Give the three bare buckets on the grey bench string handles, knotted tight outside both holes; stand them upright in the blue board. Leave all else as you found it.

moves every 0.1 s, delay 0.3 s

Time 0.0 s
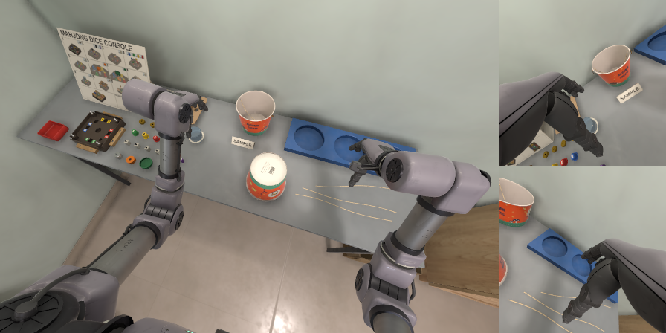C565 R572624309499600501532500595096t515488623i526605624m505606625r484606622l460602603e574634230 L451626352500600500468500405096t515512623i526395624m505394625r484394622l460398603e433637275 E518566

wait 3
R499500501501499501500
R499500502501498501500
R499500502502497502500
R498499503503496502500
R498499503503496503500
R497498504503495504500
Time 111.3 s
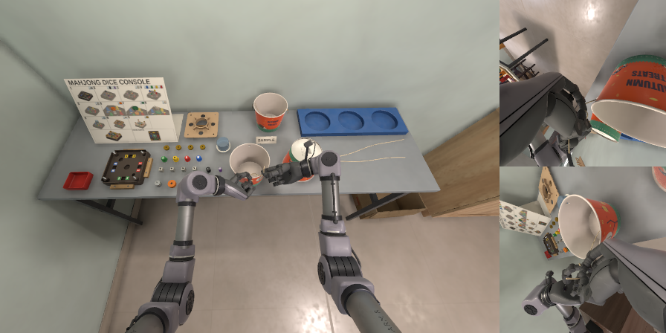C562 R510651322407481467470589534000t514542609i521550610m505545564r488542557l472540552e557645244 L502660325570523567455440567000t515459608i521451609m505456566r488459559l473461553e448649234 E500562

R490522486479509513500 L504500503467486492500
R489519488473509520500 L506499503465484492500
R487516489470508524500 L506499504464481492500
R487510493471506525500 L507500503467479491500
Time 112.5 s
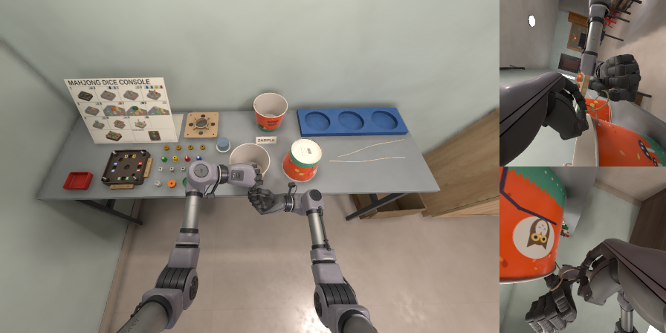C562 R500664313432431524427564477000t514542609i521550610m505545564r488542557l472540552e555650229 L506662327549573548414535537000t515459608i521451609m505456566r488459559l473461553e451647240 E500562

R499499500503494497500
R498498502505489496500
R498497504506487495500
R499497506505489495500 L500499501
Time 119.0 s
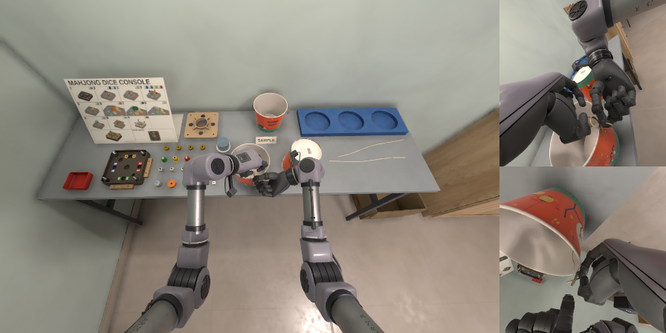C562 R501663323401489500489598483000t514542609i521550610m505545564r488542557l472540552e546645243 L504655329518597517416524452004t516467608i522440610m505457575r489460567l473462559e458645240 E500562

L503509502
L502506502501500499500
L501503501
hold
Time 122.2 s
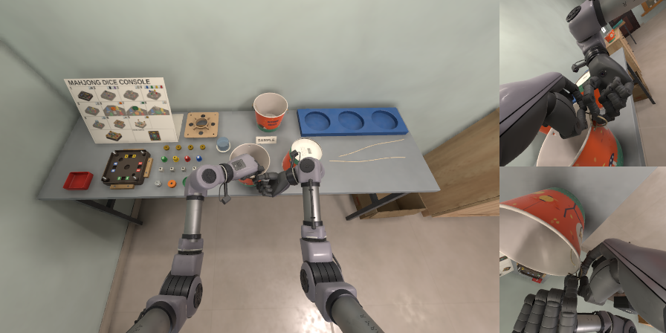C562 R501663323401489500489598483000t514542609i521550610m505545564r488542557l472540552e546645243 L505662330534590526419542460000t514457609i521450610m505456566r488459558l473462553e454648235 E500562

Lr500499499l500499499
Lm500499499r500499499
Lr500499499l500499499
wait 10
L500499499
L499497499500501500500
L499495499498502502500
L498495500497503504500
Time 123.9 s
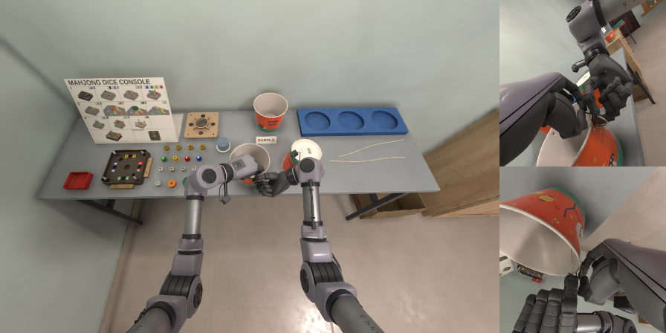C562 R501663323401489500489598483000t514542609i521550610m505545564r488542557l472540552e546645243 L505662330534590526419542460000t514457609i521450610m505455562r488457555l472460551e454648235 E500562

L500496502495504505500t502497497i500503497m500501503r500501502l500501502
L501498502493506506500t502504499i501496499m500501506r500501505l500501504
L502499503493507508500t501509501i501490500m500501510r500502509l500501506
L502499503493507508500t501509501m500500509r500502508l500500506
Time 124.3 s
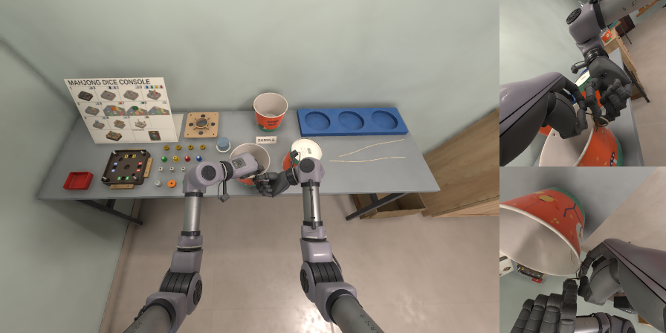C562 R501663323401489500489598483000t514542609i521550610m505545564r488542557l472540552e546645243 L504660330531593521415536461000t514457608i521450610m505455563r488457556l472460551e453647239 E500562

L502500503493507508500r500501505l500501505
L501500502493507507500r500500503
L501500502495505505500t500501499r500500501
L501500501497503503500
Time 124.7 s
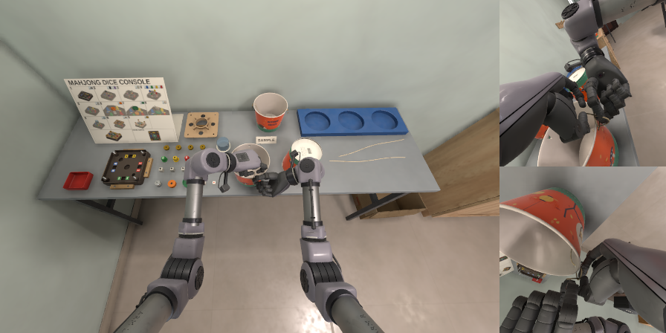C562 R501663323401489500489598483000t514542609i521550610m505545564r488542557l472540552e546645243 L504660330521597508408523468003t515466609i522441610m505456574r489460565l473461558e455642248 E500562

L500500500498501502500
hold
L500500500500500500500
hold
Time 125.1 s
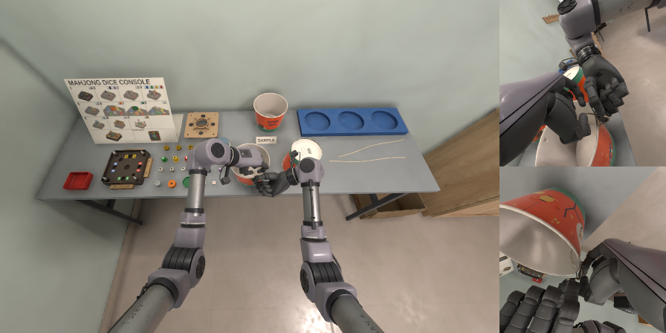C562 R501663323401489500489598483000t514542609i521550610m505545564r488542557l472540552e546645243 L505660331516599502406516471004t516467608i522440610m505456574r489460566l473462559e455639252 E500562

L500500500501500499500
L500502500504498497500
L500505499507497494500
L499507498509496492500
L499506498509496493500
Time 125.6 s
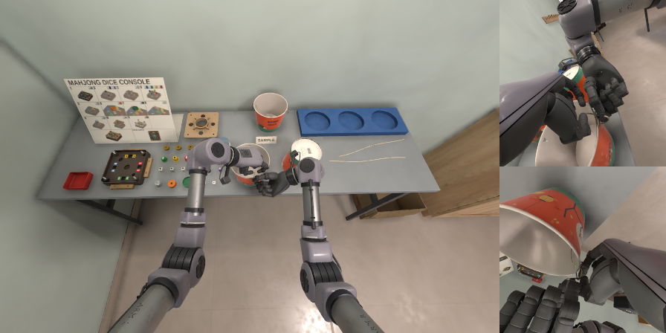C562 R501663323401489500489598483000t514542609i521550610m505545564r488542557l472540552e546645243 L505660331517599503406517471004t516467608i522440610m505456574r489460566l473462559e455639252 E500562

L499504499506498495500
hold
hold
hold
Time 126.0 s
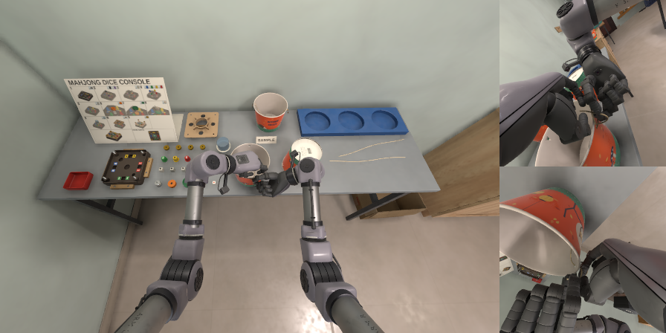C562 R501663323401489500489598483000t514542609i521550610m505545564r488542557l472540552e546645243 L505662330527595516410530469004t516467608i522440610m505456574r489460566l473462559e454644244 E500562

Lt500499501i500501500
Lt500496501i500504500
Lt500495500i500505500
Lt500495500i500505500
Lt500496500i500505500
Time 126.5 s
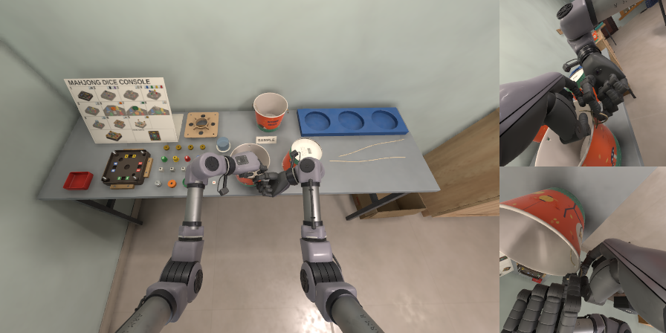C562 R501663323401489500489598483000t514542609i521550610m505545564r488542557l472540552e546645243 L505662331527595516410531469002t516466609i522441610m505456574r489460566l473462559e454644244 E500562

Lt500497500i500505500
Lt500497500i500505500
Lt500496500i500505499
Lt500495499i500505498
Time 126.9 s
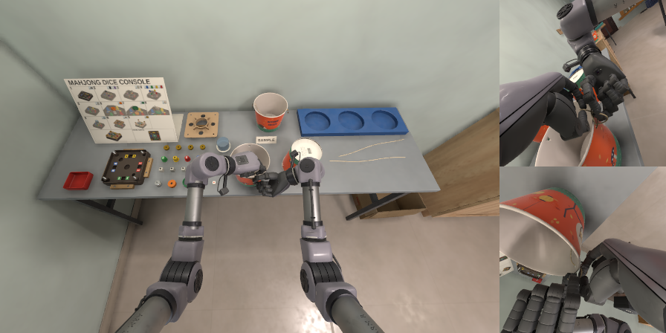C562 R501663323401489500489598483000t514542609i521550610m505545564r488542557l472540552e546645243 L505662331527595516410531469000t516461609i521447610m505456574r489460566l473462559e454644244 E500562

Lt500494499
Lt500494499
Lt501497498
Lt501494496i499506496m500500498r500500498l500500498
Lt501492495i499508494m500500497r500500497
Lm500500497l500500497
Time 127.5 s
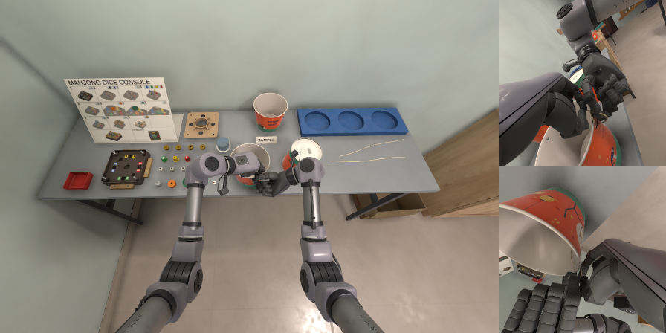C562 R501663323401489500489598483000t514542609i521550610m505545564r488542557l472540552e546645243 L505662331527595516410531469000t515458610i521450610m505456574r489460566l473462559e454644244 E500562

Lm500500497r500500497
Rt502503498i500497497m500500501r500500501 Lt502492496m500500497r500500497l500500498
Rt502498499i500503499m500499505r500499504l500499503 Lm500500497l500500498
Rt502492499i501509499m500500506r500499505l500499505 Lm500500497r500500497l500500498
Rt502491500i501510500m500500506r500499506 Lm500500497l500499498
Rt501492500i501508500m500500506r500499505l500499504 Lm500500497r500499497l500499498
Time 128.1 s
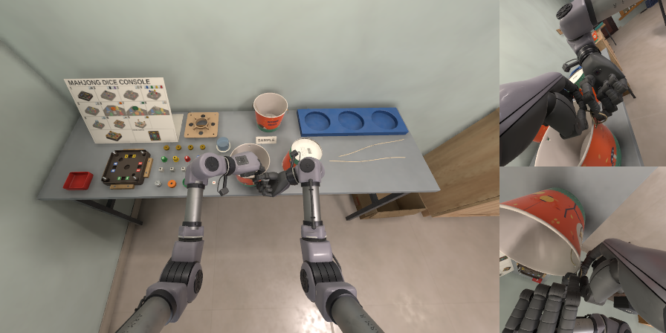C562 R501663323401489500489598483000t514542609i521550610m505545565r488542558l472540552e546644243 L505663330527595516410531469000t514458609i521451609m505456569r489460561l473462556e454644244 E500562

Rt500496500l500499503 Lm500500497l500499498
Rt500499500i500501500 Lm500500497r500499498l500499498
Lm500499498r500499498l500499498
Lr500499499
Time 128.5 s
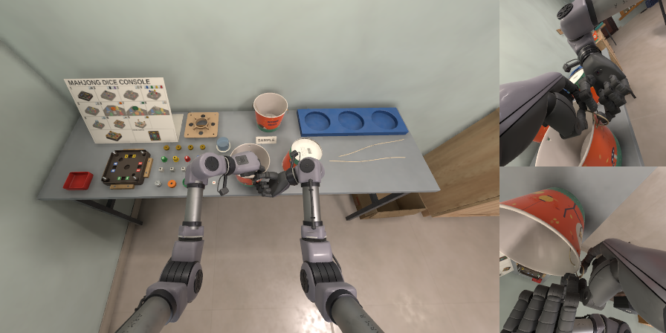C562 R501663323401489500489598483003t516534608i522559609m505544572r489541564l473538558e546645243 L505662331527595516410531469000t514458608i521451609m505456566r488460558l473461553e454644244 E500562

Lm500499499r500499499
hold
Lr500499500
R502501500
R505501500
R510500500502499500500 L500500499502501501500
R515498499506498501500 L500499498504502502500
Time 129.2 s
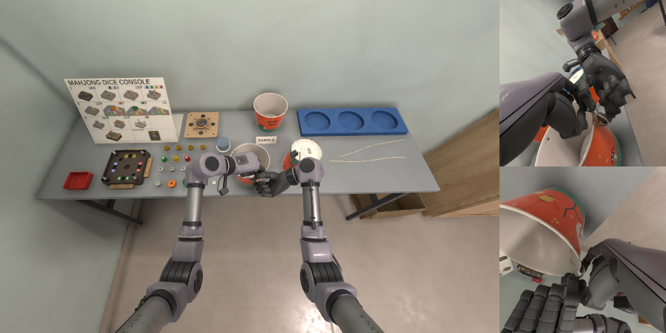C562 R501663323401489500489598483004t516533608i522560609m505544574r489540566l473538560e546645243 L505662331527595516410531469000t514458608i521451609m505455562r488457556l472460551e454644244 E500562

R518493497515494503500 L499498496511507506500
R519487496524490506500 L497497493519512510500
R518483497531486507500 L495498490525516512500
R515483499535484506500 L495499488529519512500
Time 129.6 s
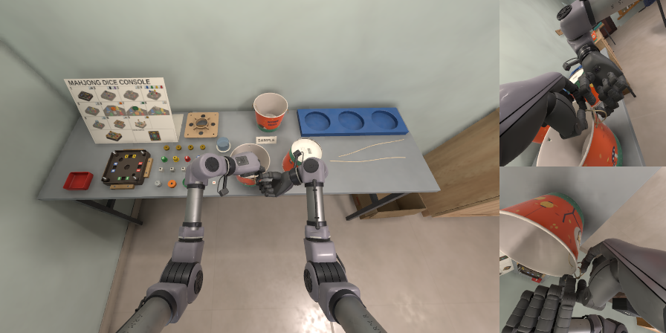C562 R506663322401488497489599489004t516533608i522560609m505544574r489540566l473538560e551645242 L505662330525595520409530473000t514458608i521451609m505455562r488457556l472460551e454645242 E500562

R508485504535482504500 L496501488530522511500
R503489509534480503500 L498503489532524509500
R499492513532480501500 L498505490532525508500
R497493514532480500500 L498506490532526507500
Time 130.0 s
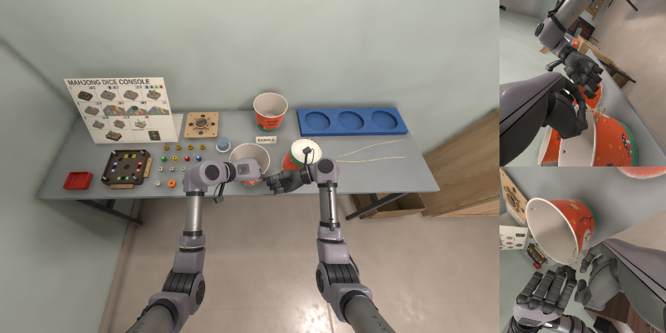C562 R512657320404487475480595525004t516533608i522560609m505544574r489540566l473538560e557645243 L503661328519587545402520501000t514458608i521451609m505455562r488457556l472460551e455647236 E500562

R496493514533479499500 L498506490532526507500
R496493514532479499500 L499506491532526507500
R495494514532479499500 L499507492534526507500
R493497513531479498500 L499508493534525506500
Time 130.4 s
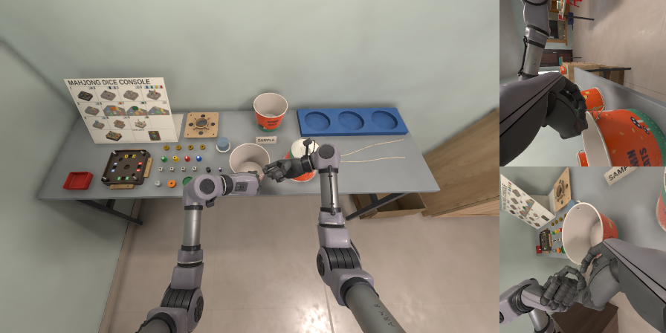C562 R513653324417505445465573559004t516533608i522560609m505544574r489540566l473538560e557639253 L502662324532561572409498541000t514458608i521451609m505455562r488457556l472460551e454650227 E500562

R490501512529478497500 L498511493535524506500
R487505512526477496500 L498512495535522506500
R485508513525477495500 L498514495536522506500
R484509514524477494500 L499514496536522506500
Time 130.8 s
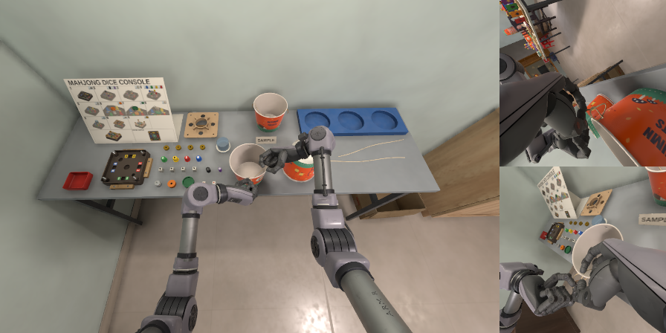C562 R512653330440540431443539572004t516533608i522560609m505544574r489540566l473538560e550629266 L503664320559524577434460563000t514458608i521451609m505455562r488457556l472460551e449652222 E500562

R485510512523478494500 L499512497535520505500
R485509511522478494500 L500511498534519505500
R488508508518482495500 L499510498527515504500
R492505506512489497500 L499506499517510503500
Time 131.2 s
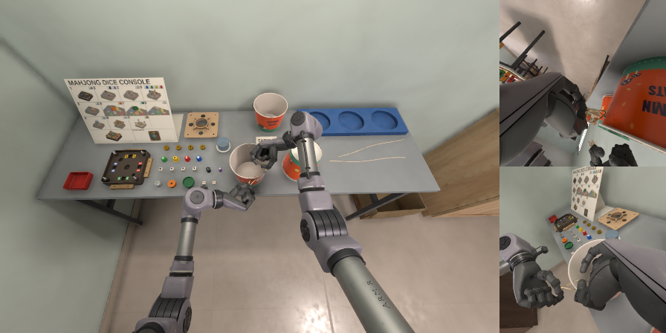C562 R507657336467567434422520560004t516533608i522560609m505544574r489540566l473538560e541617274 L503668317581493558457425551000t514458608i521451609m505455562r488457556l472460551e446652222 E500562

R497504503507494499500 L501503499510506502500
L501501499
hold
hold
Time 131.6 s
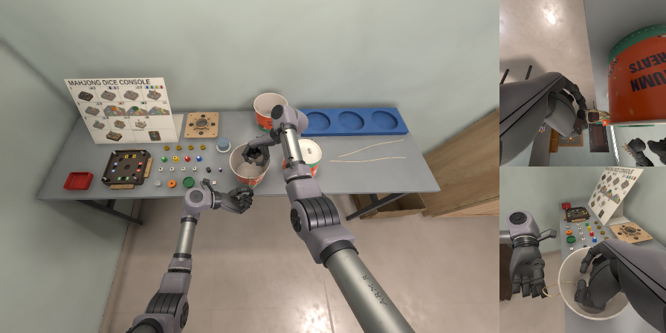C562 R503661339484582445412514546004t516533608i522560609m505544574r489540566l473538560e536612277 L503671316591481538469410530000t514458608i521451609m505455562r488457556l472460551e445652224 E500562

hold
hold
hold
hold
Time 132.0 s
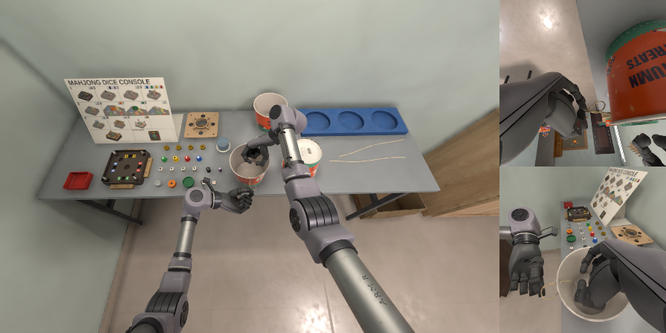C562 R503661339485583446411513544004t516533608i522560609m505544574r489540566l473538560e536612277 L503671316591480535470409527000t514458608i521451609m505455562r488457556l472460551e445652225 E500562

R497504499500499499500
R493509498501497498500
R488516496502494497500
R485522494503491495500
R487525492503490494500
R491523491504490495500
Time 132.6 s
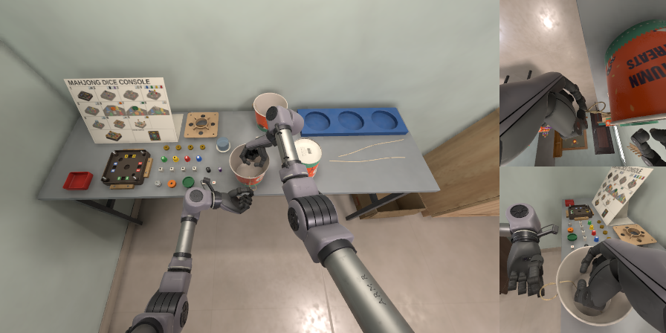C562 R500665338490584447410515540004t516533608i522560609m505544574r489540566l473538560e534610278 L503671316591481536470409527000t514458608i521451609m505455562r488457556l472460551e445652225 E500562

R497518490503491496500
R500513490503493496500
R501508492
R501505494500499499500
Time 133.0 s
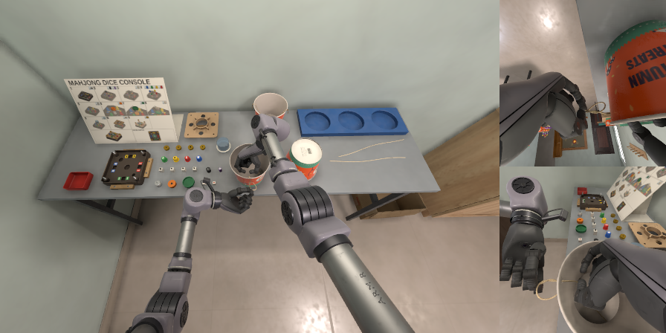C562 R497675335504587450406520528004t516533608i522560609m505544574r489540566l473538560e530604280 L503671316591481536470409527000t514458608i521451609m505455562r488457556l472460551e445652225 E500562

R501502497500499500500
hold
hold
hold
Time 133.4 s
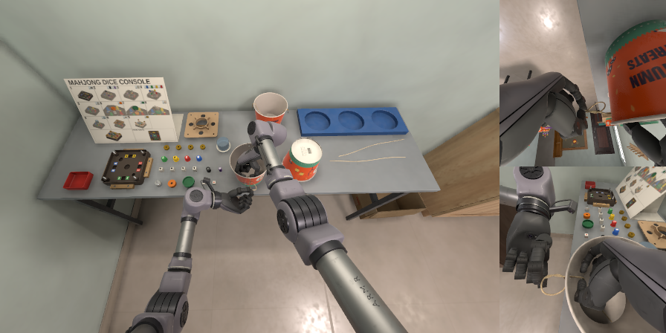C562 R498677332508587452405522524004t516533608i522560609m505544574r489540566l473538560e528609276 L503671316591481536470409528000t514458608i521451609m505455562r488457556l472460551e445652225 E500562

hold
hold
hold
R500500499
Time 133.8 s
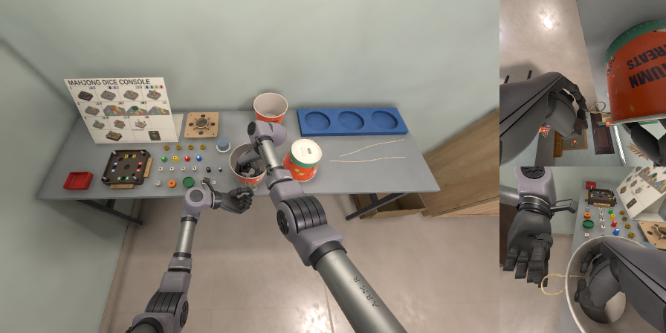C562 R498677332507587452405521524004t516533608i522560609m505544574r489540566l473538560e528609276 L503671316591481536470409528000t514458608i521451609m505455562r488457556l472460551e445652225 E500562

hold
hold
hold
Rt500502500i500499500
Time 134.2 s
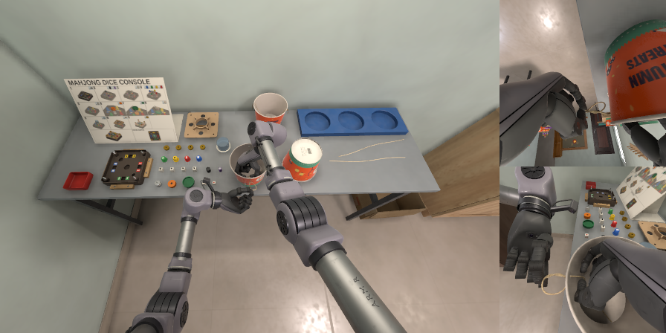C562 R498677332507587452405521524004t516533608i522560609m505544574r489540566l473538560e528610276 L503671316591481536470409528000t514458608i521451609m505455562r488457556l472460551e445652225 E500562

Rt500505500i500496500
hold
Rt500504500i500496500
Rt500503500i500496500
Ri500496500
Rt500503500i500495500
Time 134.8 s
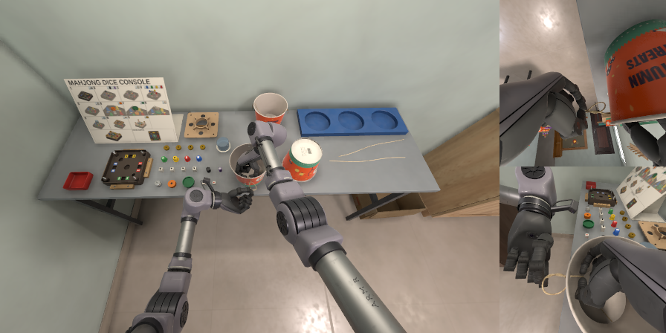C562 R498677332507587452405521524000t516537608i522557609m505544574r489540566l473538560e528610276 L503671316591481536470409528000t514458608i521451609m505455562r488457556l472460551e445652225 E500562

Rt500504500i500495500
Ri500495500
Rt500505500i500495499
Rt500505499i500495498
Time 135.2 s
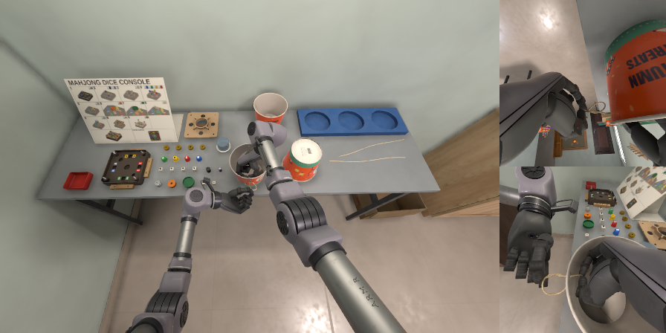C562 R498677332507587452405521524000t516540609i521552610m505544574r489540566l473538560e528610276 L503671316591481536470409528000t514458608i521451609m505455562r488457556l472460551e445652225 E500562

Rt500506499
Rt500503498i500497498
Rt501506496i500494496m500500498r500500499l500500498
Rt501508495i499492494m500500497r500500497
Rm500500497l500500497
Rm500500497r500500497
Rm500500497r500500497l500500498
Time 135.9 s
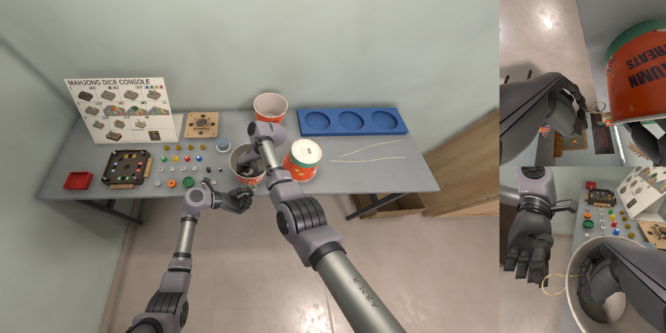C562 R498677332507587452405521524000t515542609i521550610m505544573r489540565l473538559e528610276 L503671316591481536470409528000t514458608i521451609m505455562r488457556l472460551e445652225 E500562

Rm500500497l500500498
Rm500500497r500500497l500500498
Rm500500497r500501497l500500498
Rm500500497l500501498
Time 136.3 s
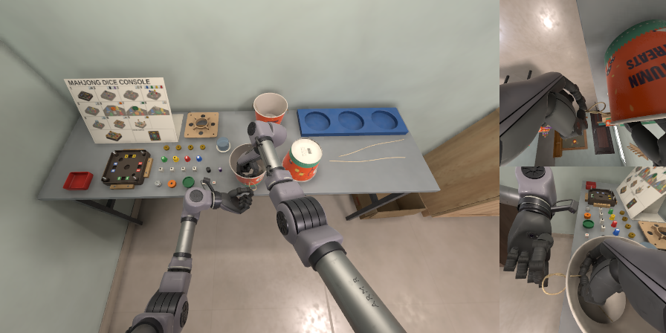C562 R498677332507587452405521524000t514543608i521549610m505544569r489540561l473538556e528610276 L503671316591481536470409528000t514458608i521451609m505455562r488457556l472460551e445652225 E500562

Rm500500497r500501498l500501498
Rm500500497r500501498l500501498 Lt503491496i500508495
Rm500501498l500501498 Lt503490495i499509494
Rr500501499
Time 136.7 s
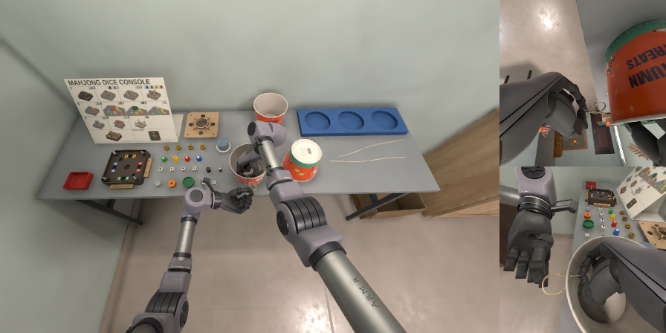C562 R498677332507587452405521524000t514543608i521549610m505544565r488541558l473538553e528610276 L503671316591481536470409528000t514458608i521451609m505455562r488457556l472460551e445652225 E500562

Rm500501499r500501499l500501499
Rl500501499 Li499509494
hold
hold
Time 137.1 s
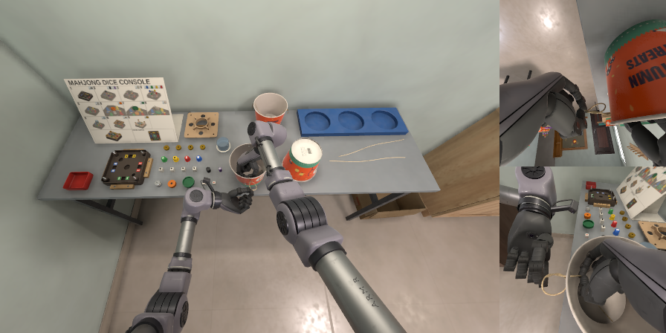C562 R498677332507587452405521524000t514543608i521549610m505545563r488542556l472539551e528610276 L503671316591481536470409528000t513457608i521451609m505455562r488457556l472460551e445652225 E500562

R501497502501501501500 L500500501502501500500
R503493505502503503500 L499500503505503500500
R507487509504506506500 L499499506508505501500
R510482513506507508500 L498499508509505501500
R514480516507508509500 L498498509507504501500
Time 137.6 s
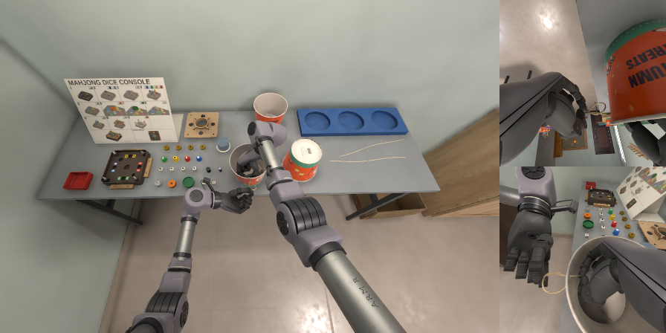C562 R498677332507588452405521525000t514543608i521549610m505545562r488543556l472540550e528611275 L503671316592480535470408527000t513457608i521451609m505455562r488457556l472460551e445652225 E500562

R515479518507509510500 L498499508504502501500
R516480518507509510500 L499498509
R515482519507509509500 L499499508501500500500
R514484521506508508500 L498498508
